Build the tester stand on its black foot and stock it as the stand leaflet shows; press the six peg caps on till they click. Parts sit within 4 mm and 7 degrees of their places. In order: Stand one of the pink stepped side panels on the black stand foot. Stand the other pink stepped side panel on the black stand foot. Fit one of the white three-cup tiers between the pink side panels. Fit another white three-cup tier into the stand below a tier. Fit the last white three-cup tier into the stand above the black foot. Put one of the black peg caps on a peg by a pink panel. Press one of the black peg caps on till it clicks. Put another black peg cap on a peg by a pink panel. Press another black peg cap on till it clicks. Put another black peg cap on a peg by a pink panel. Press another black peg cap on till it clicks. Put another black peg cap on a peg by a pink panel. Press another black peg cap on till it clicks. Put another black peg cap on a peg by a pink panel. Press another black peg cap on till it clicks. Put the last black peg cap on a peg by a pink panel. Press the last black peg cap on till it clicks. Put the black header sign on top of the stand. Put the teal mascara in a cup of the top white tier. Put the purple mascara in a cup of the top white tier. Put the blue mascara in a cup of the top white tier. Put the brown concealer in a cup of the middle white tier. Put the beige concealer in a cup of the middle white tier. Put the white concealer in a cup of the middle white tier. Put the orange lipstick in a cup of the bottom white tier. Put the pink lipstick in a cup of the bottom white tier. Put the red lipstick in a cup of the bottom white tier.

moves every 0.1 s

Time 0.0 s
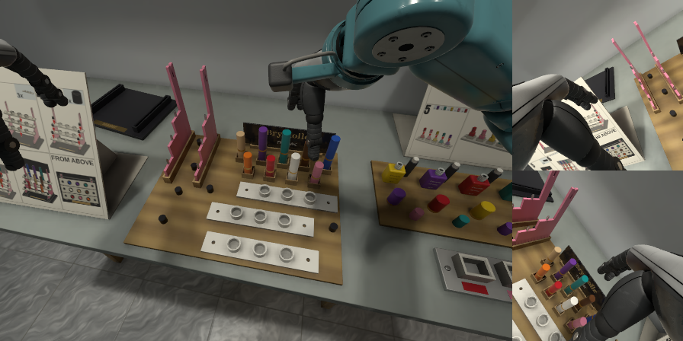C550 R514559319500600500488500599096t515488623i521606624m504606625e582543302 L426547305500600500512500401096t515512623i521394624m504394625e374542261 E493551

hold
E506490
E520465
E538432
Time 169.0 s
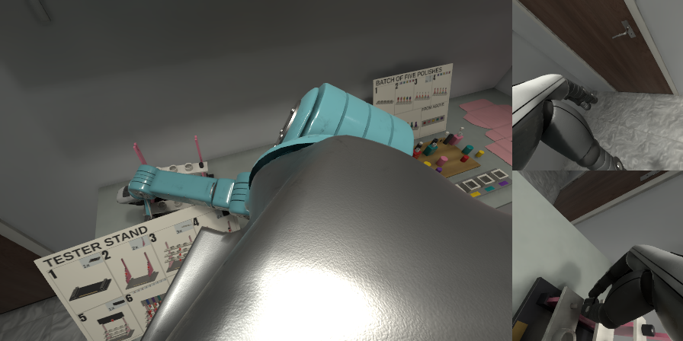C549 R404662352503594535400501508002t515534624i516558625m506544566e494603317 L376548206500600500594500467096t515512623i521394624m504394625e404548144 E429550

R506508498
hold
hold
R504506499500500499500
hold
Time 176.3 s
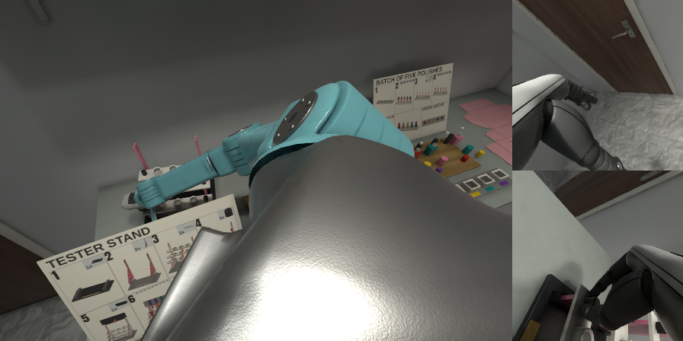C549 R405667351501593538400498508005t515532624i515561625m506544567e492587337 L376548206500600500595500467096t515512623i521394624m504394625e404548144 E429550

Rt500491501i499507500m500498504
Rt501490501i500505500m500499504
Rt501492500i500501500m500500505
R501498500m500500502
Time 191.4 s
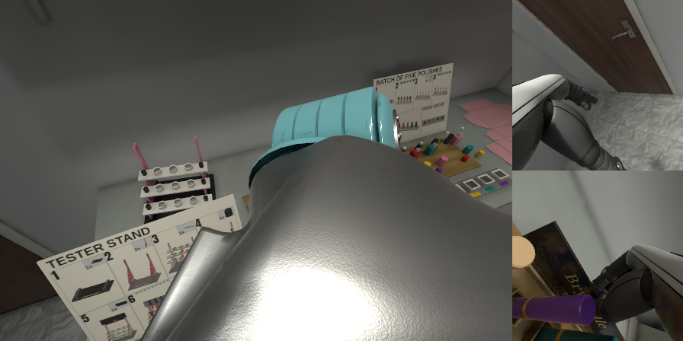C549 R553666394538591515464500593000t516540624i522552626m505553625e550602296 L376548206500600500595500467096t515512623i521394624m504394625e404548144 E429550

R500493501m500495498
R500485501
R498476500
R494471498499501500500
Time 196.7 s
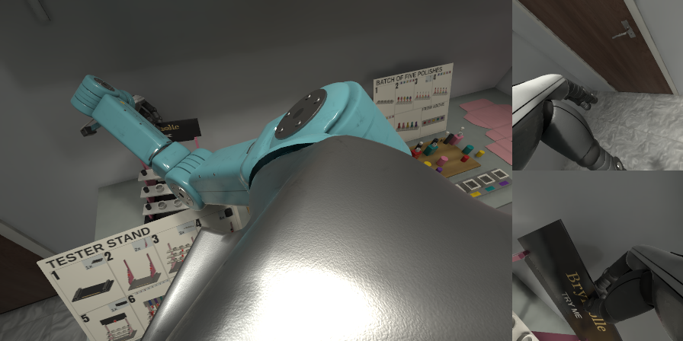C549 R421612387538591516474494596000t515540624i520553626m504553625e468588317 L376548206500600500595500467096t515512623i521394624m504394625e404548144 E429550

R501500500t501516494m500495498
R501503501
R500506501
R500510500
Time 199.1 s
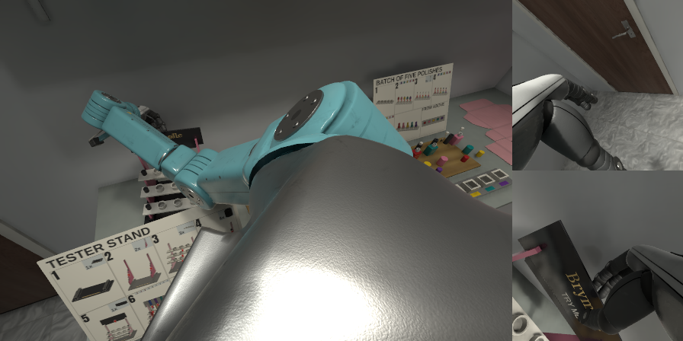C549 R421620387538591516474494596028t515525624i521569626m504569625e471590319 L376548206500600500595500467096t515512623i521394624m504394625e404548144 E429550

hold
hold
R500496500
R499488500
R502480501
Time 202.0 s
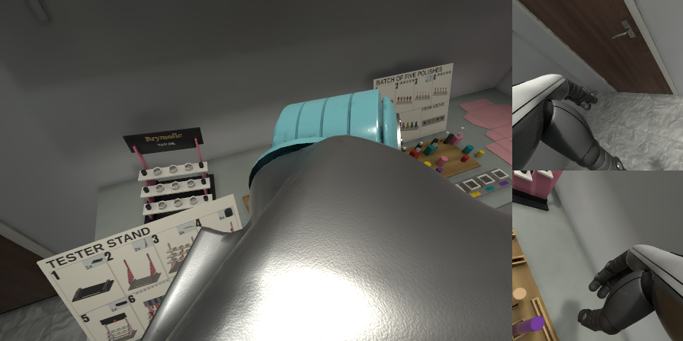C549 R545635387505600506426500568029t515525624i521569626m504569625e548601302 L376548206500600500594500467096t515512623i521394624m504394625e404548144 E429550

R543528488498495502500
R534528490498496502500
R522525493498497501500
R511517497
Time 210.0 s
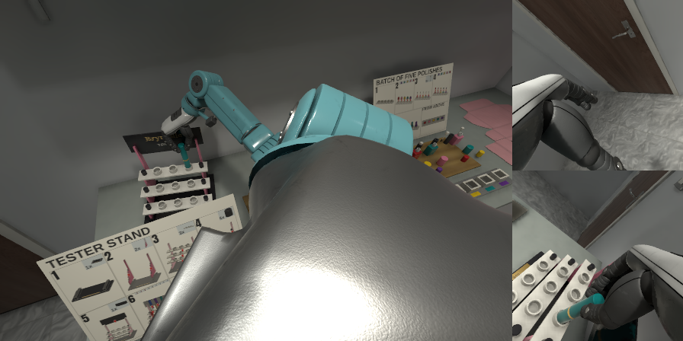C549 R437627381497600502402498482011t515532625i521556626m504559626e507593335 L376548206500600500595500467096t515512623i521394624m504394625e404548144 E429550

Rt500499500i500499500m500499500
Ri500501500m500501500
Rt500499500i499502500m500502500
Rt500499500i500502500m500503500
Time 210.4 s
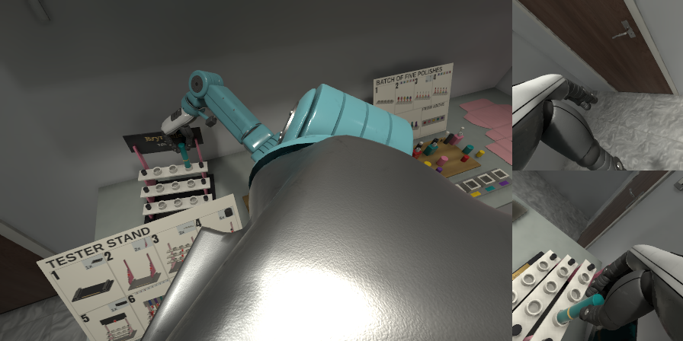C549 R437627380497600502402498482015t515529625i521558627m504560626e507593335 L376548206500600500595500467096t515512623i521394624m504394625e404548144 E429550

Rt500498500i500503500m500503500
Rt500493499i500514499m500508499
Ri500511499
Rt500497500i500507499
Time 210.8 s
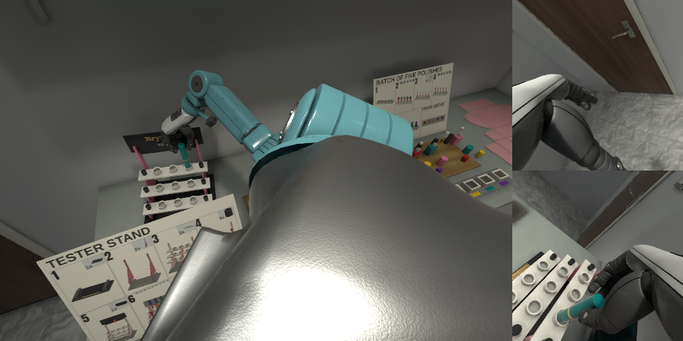C549 R437627381497600502402498482028t515524624i521568626m504567625e507593335 L376548206500600500595500467096t515512623i521394624m504394625e404548144 E429550

hold
R501496500i500499500
R501488499
R505481499
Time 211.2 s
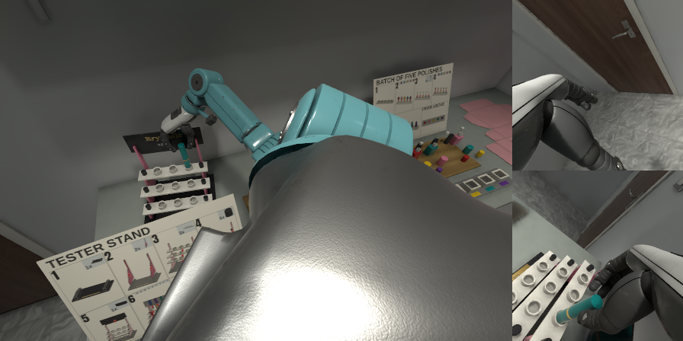C549 R438625380497600502402498482030t515524625i521569626m504569625e508593335 L376548206500600500595500467096t515512623i521394624m504394625e404548144 E429550

R511478500500502500500t500501499
R524484499500504500500
R539498498500506500500
R549508498500508499500
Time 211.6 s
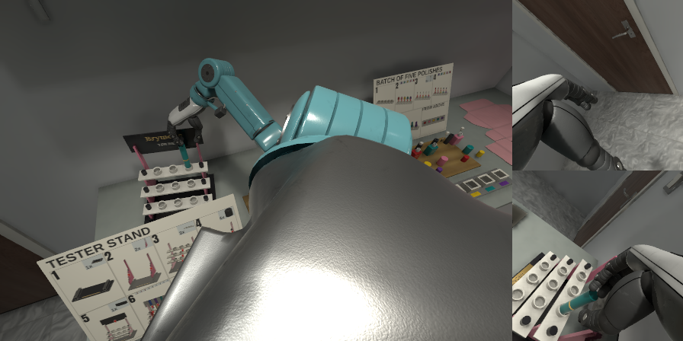C549 R447619380497600503401498488029t515525624i521569626m504569625e516594334 L376548206500600500594500467096t515512623i521394624m504394625e404548144 E429550

R553511499500508499500e535512479
R553512499500508499500
R553513498500509499500
R554513498500509499500
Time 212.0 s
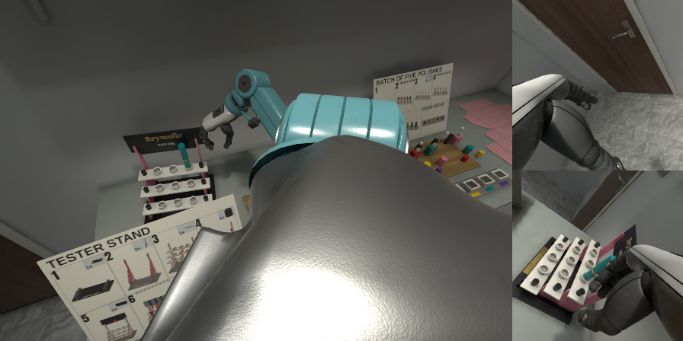C549 R470625379498600503400498500029t515525624i521569626m504569625e531599324 L376548206500600500595500467096t515512623i521394624m504394625e404548144 E429550

R554513499500509499500
R553512498500509499500
R552511497500509499500
R553511497500509499500e520502475
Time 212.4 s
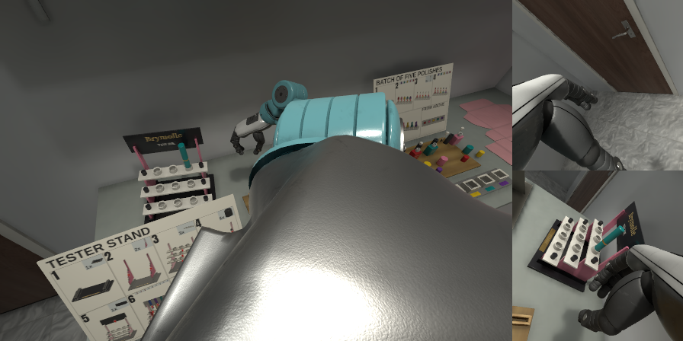C549 R492629378499600504401499513029t515525624i521569626m504569625e543600313 L376548206500600500595500467096t515512623i521394624m504394625e404548144 E429550

R555512499500508499500
R555513500500508499500
R554513500501509499500
R554514499501509499500
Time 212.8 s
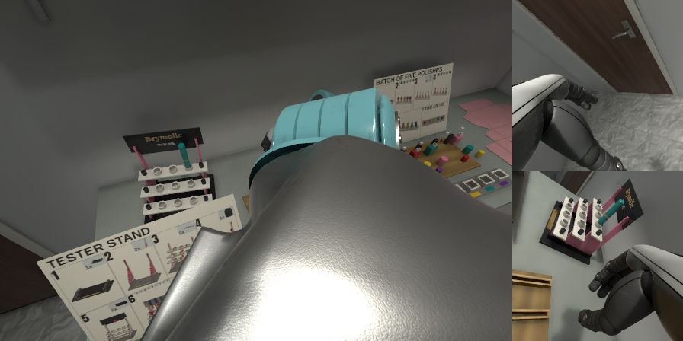C549 R516635378500600504403499526029t515525624i521569626m504569625e550599304 L376548206500600500595500467096t515512623i521394624m504394625e404548144 E429550

R554515499500509500500
R554517499500508500500
R552519501500508499500
R542520501500507499500
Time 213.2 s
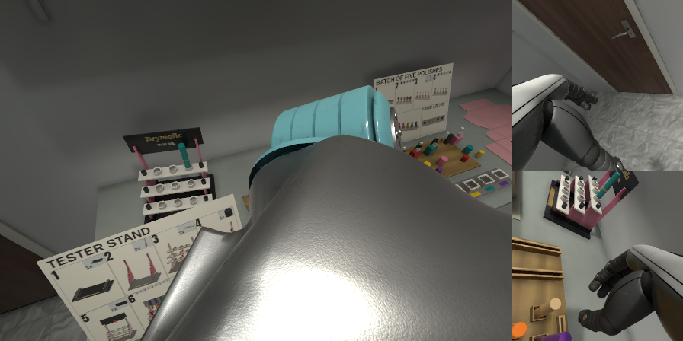C549 R538642378501600504407499537029t515525624i521569626m504569625e556597300 L376548206500600500594500467096t515512623i521394624m504394625e404548144 E429550

R526518501e500500499
R513513500500502499500
R504506500
R501502500
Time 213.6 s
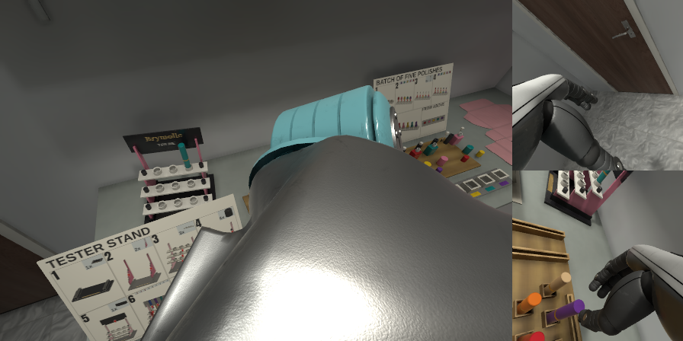C549 R546647378501600504409500541029t515525624i521569626m504569625e556597300 L376548206500600500595500467096t515512623i521394624m504394625e404548144 E429550

hold
hold
R500506500
R500512500501500500500
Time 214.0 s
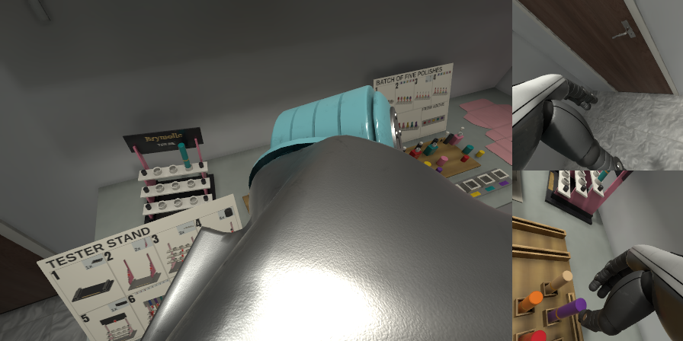C549 R546650378502600505409500541029t515525624i521569626m504569625e556597300 L376548206500600500595500467096t515512623i521394624m504394625e404548144 E429550

R500518500
R500521499
R500519500
R499513500501500499500
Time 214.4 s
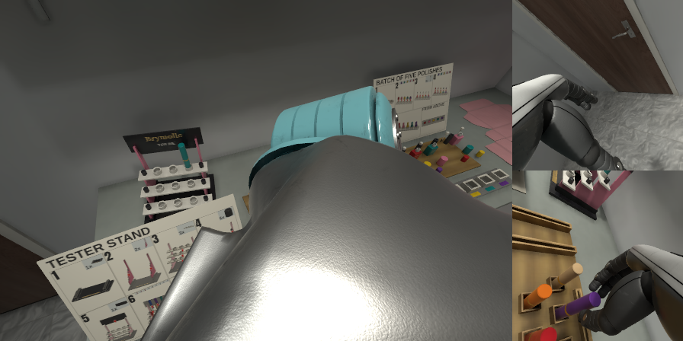C549 R546657378502600505409499541029t515525624i521569626m504569625e554598300 L376548206500600500595500467096t515512623i521394624m504394625e404548144 E429550

R499506500
hold
hold
Rt500501500i500497500m500498500
Rt500504500i500494500m500495500
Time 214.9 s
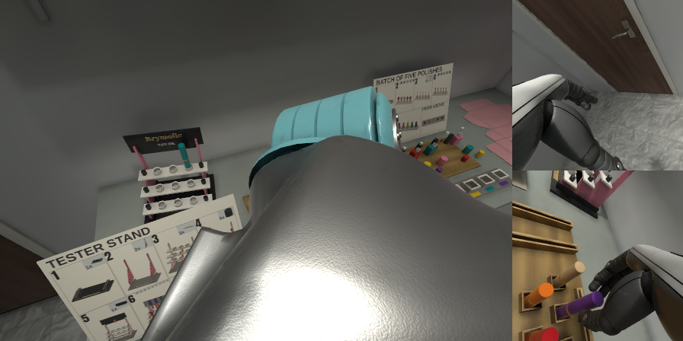C549 R546658378502600506409500541027t515525624i521567626m504568625e553599300 L376548206500600500595500467096t515512623i521394624m504394625e404548144 E429550

hold
Ri500494499m500495500
Rt500503500i500494499m500495500
Rt500503500i500495500m500495500
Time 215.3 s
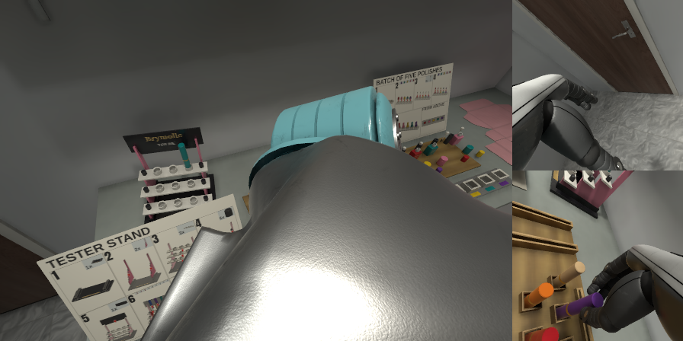C549 R546658378502600506409500541017t515529624i521560625m504562625e553599300 L376548206500600500595500467096t515512623i521394624m504394625e404548144 E429550

Rt500503500m500495500
Rt500498500i500502500m500495500
Rm500495500
Rt501504499i500496499m500500499
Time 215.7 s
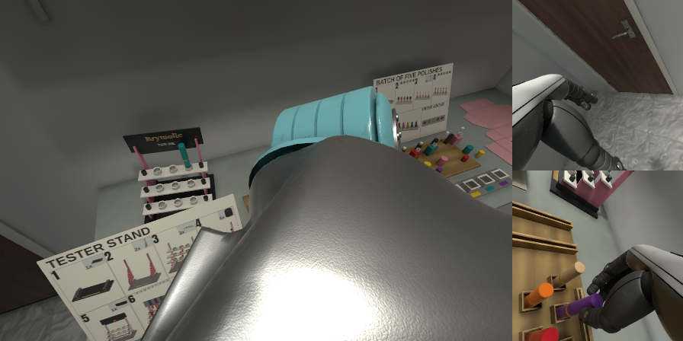C549 R546658378502600506409500541017t515527624i521561625m504557626e553599300 L376548206500600500595500467096t515512623i521394624m504394625e404548144 E429550

Rt501511498i500492499m500500499
hold
Rm501498499
Rt501509498i499493497
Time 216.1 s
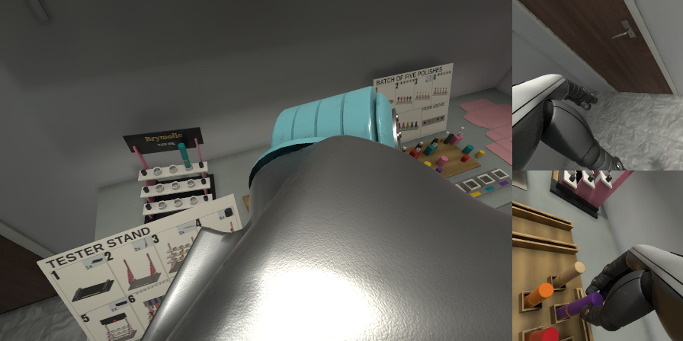C549 R546658378502600506409500541013t515531624i521559626m504558625e553599300 L376548206500600500595500467096t515512623i521394624m504394625e404548144 E429550

R500496500t501510498i499492497m501497499
R501489499t501510497
R501479499m500497499
R501471498t501511497
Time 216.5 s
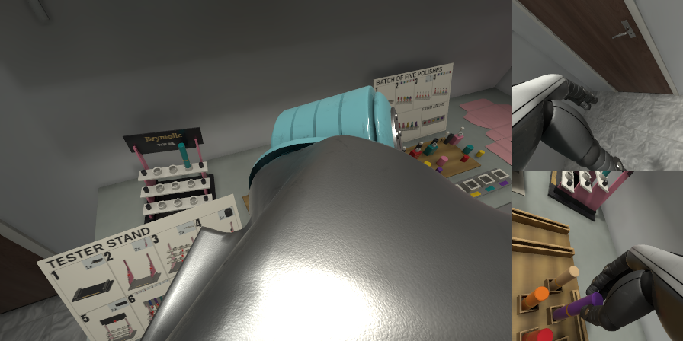C549 R546651377503600506409500541013t515531624i521559626m504558625e555598299 L376548206500600500595500467096t515512623i521394624m504394625e404548144 E429550

R502466493
R504465484
R498466478499498501500t501512497i499491497e507498481
R485469478499497501500t501514496i499490496m500496498
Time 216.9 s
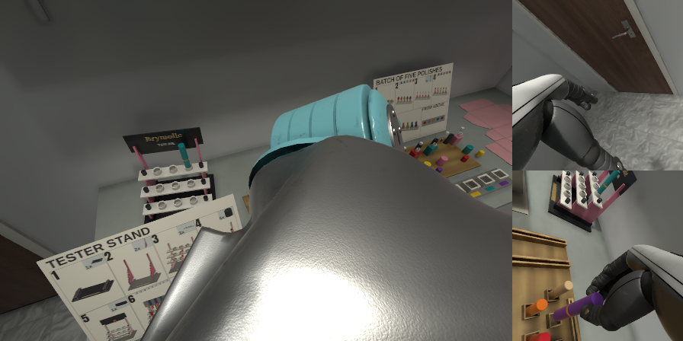C549 R545637370502600506408500540012t515531624i521559626m504558625e559596293 L376548206500600500595500467096t515512623i521394624m504394625e403548144 E429550

R468475484500495500500t501515496i499489496
R456482492500493500500
R449487498499492501500
R446490501499492501500i500489496
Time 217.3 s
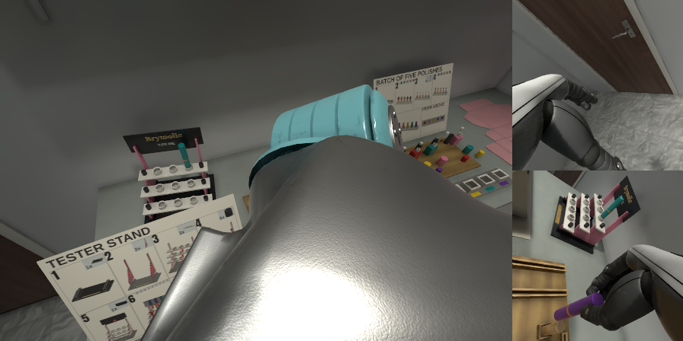C549 R527630367502600506405500531012t515531624i521558625m504558625e557598292 L376548206500600500595500467096t515512623i521394624m504394625e404548144 E429550

R445492502500492501500e483508516
R445493502500492501500e481508519
R446493501500492501500e481507520
R446493499500492501500
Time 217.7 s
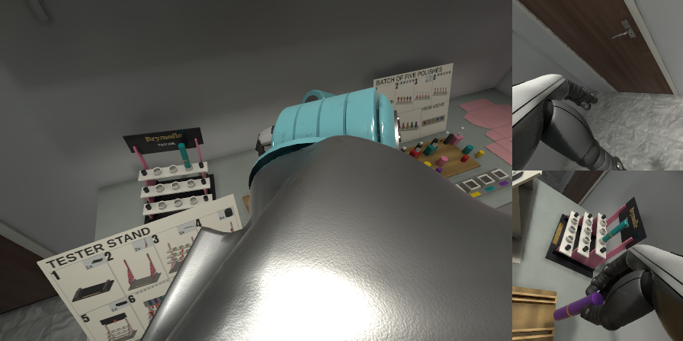C549 R504627368501600506402499520012t515531624i522558625m504558625e550601299 L376548206500600500595500467096t515512623i521394624m504394625e404548144 E429550

R446493498500492501500
R445493498500492501500
R444492499500492501500
R443492500500492501500e471502526
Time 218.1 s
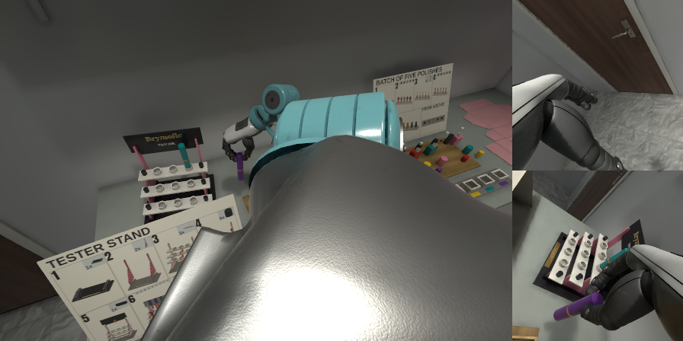C549 R480624367500600506400499508012t515531624i522558625m504558625e541603309 L376548206500600500595500467096t515512623i521394624m504394625e404548144 E429550

R444493502500492501500e467501526
R444492502500492501500
R444492502500492501500
R443492502500493501500
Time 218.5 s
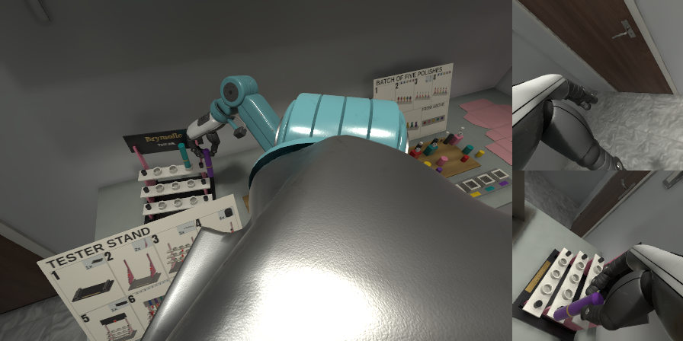C549 R456621368498600505400499496012t515531624i522558625m504558625e527602321 L376548206500600500595500467096t515512623i521394624m504394625e404548144 E429550

R443493503500493501500
R445494507501492501500e457489521
R448497512501492501500t503514495
R451501516500494501500
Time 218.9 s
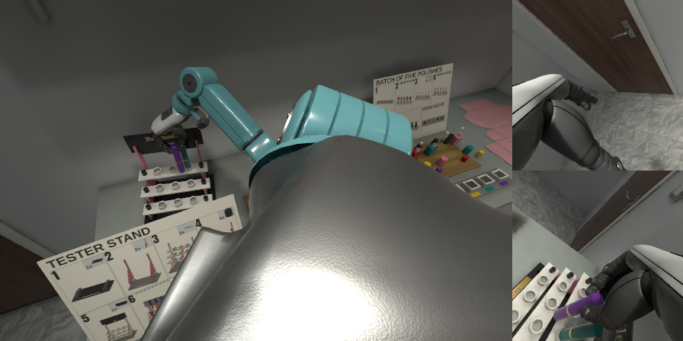C549 R433619372498600505401499485012t515532624i522558625m504558625e509597331 L376548206500600500595500467096t515512623i521394624m504394625e404548144 E429550

R461505518500496501500
R477508518500497501500
R490507513
R497503506
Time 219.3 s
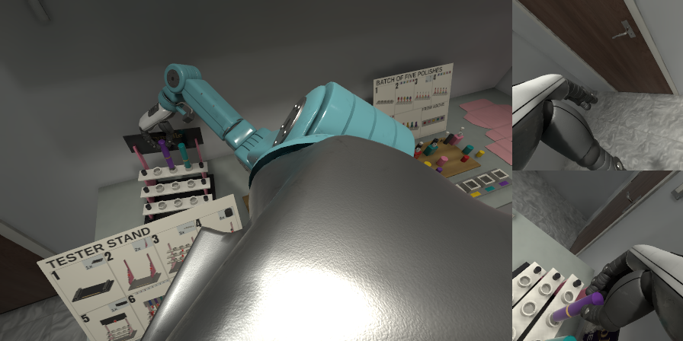C549 R425621378497600505402498482012t515532624i522558625m504558625e498591336 L376548206500600500595500467096t515512623i521394624m504394625e404548144 E429550

Rt502511497i499490497
R500500500t502509498i499492497m500497499
hold
R500501500
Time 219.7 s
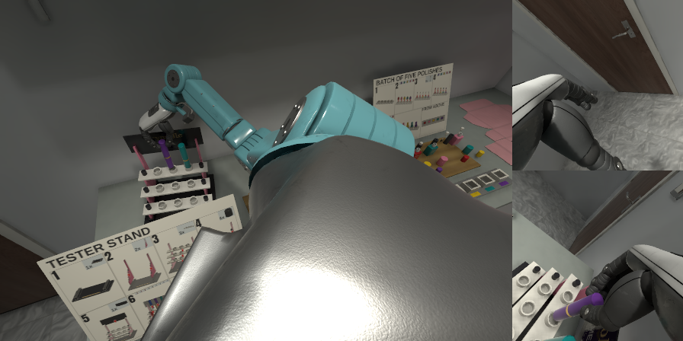C549 R424622378497600505402498482012t515530624i522558625m504558625e498591336 L376548206500600500595500467096t515512623i521394624m504394625e404548144 E429550

R500504501
R500508501499500500500
R500508500
R500507500
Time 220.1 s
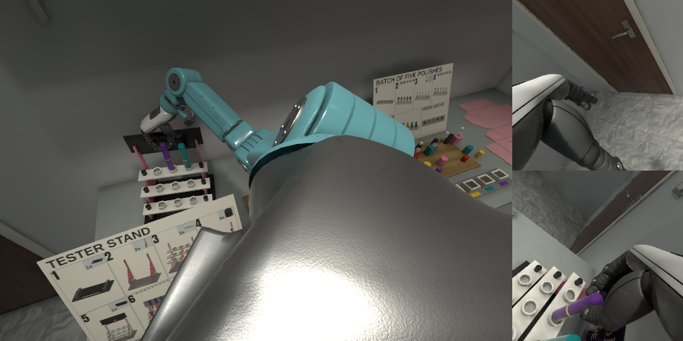C549 R424624379497600504402498482012t515530624i522558625m504558625e498591335 L376548206500600500595500467096t515512623i521394624m504394625e404548144 E429550

R500507500
R500509500t501511497i499492497
R500510500t501513496i499491497
R500511500t501515496i499491497
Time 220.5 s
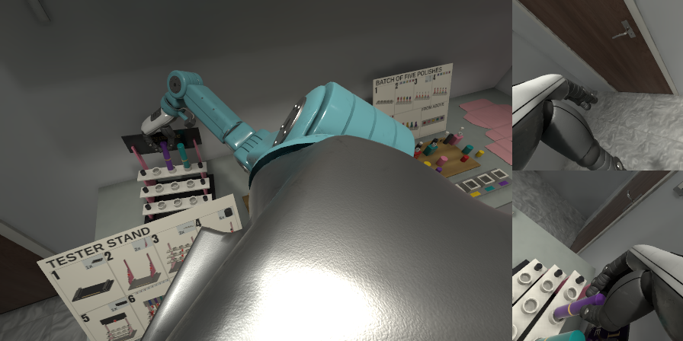C549 R424626379496600504402497482011t516531624i521556624m504558625e498591335 L376548206500600500595500467096t515512623i521394624m504394625e404548144 E429550

Rt501515495m501496499
hold
R500508499
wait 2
R500503499
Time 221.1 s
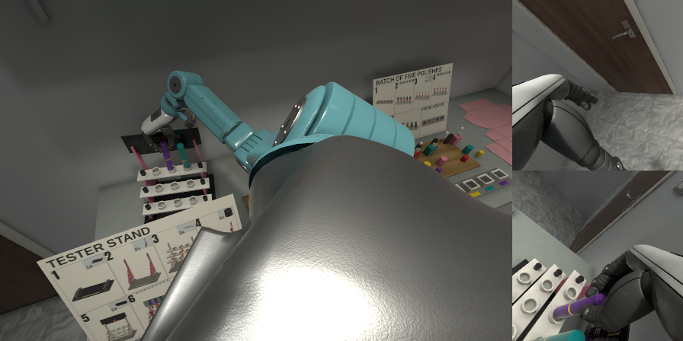C549 R424626379496600504402497482011t516531624i521556625m504558625e498591335 L376548206500600500595500467096t515512623i521394624m504394625e403548144 E429550

R500498500
R500493500500500500500
R501489500500500501500
R501491500t500510498i499495498m500496498
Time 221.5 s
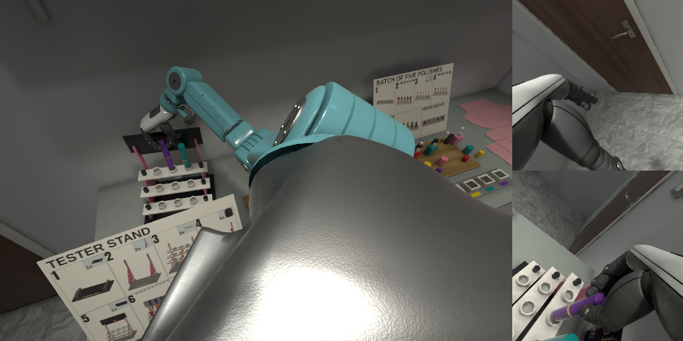C549 R424623379496600504402497482011t516531624i521556625m504559626e498591335 L376548206500600500595500467096t515512623i521394624m504394625e404548144 E429550

R501496500
hold
hold
hold
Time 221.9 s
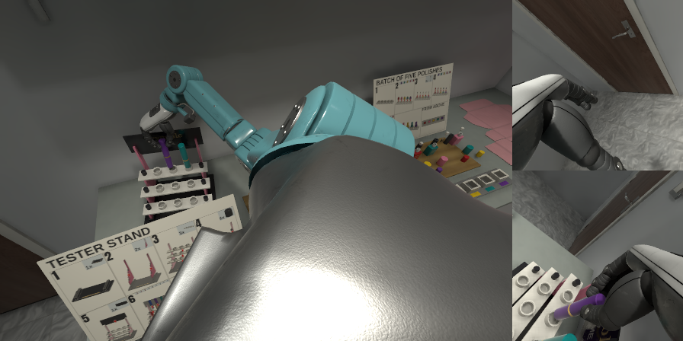C549 R424622379496600504402497482012t515531624i521557625m504559626e498591336 L376548206500600500595500467096t515512623i521394624m504394625e404548144 E429550

hold
R500502498503500498500
R499504496505500497500
R499505496504500497500
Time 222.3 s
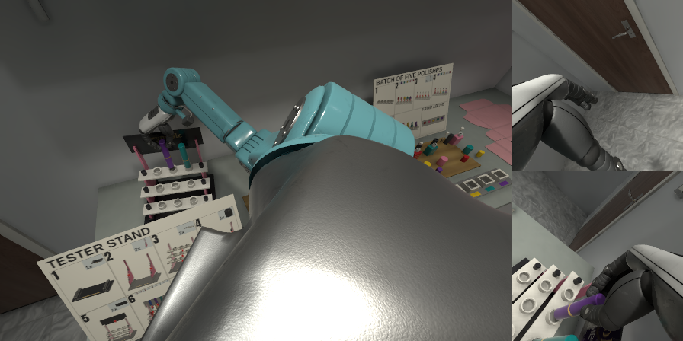C549 R424623378498600509402500482012t515531624i521557625m504559626e499591335 L376548206500600500595500467096t515512623i521394624m504394625e404548144 E429550

R500505498
R500505499
R500506499
R500508500
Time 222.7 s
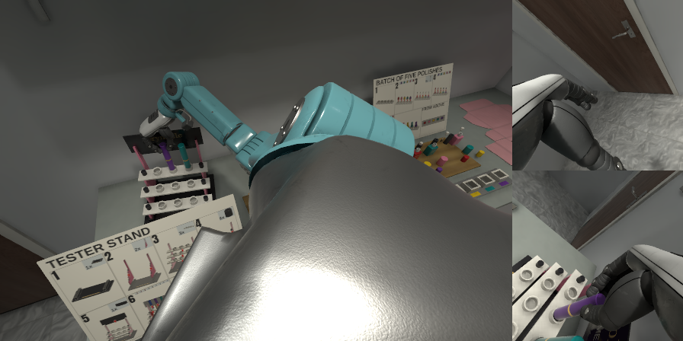C549 R424626378500600509402501482012t515531624i521557625m504559626e499592334 L376548206500600500595500467096t515512623i521394624m504394625e404548144 E429550

R500509500
R500508500
R500505500
hold
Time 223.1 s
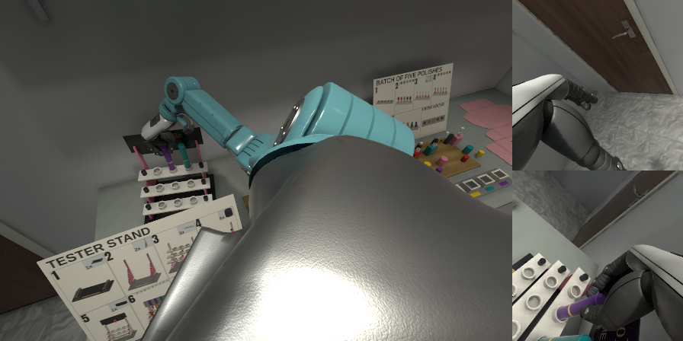C549 R424629378500600509402501482012t515531624i521557625m504559626e499592334 L376548206500600500595500467096t515512623i521394624m504394625e404548144 E429550

hold
R499500500
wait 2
Rt500505499i500497499m500498499
Rt501500500i500499500m500499500
Rt500499500i500501500m500501500
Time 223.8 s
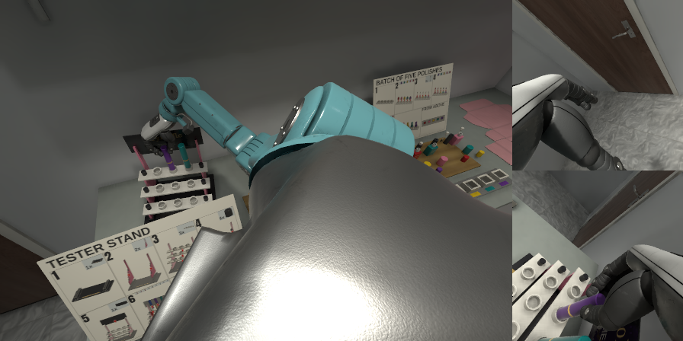C549 R424629378499600509402501482013t515530624i521557625m504559626e499592334 L376548206500600500595500467096t515512623i521394624m504394625e404548144 E429550

Rt500499500i500502500m500502500
Rt500498500i500503500m500503500
Rt500497500i500503500m500503500
Rt500494500i500509500m500508500
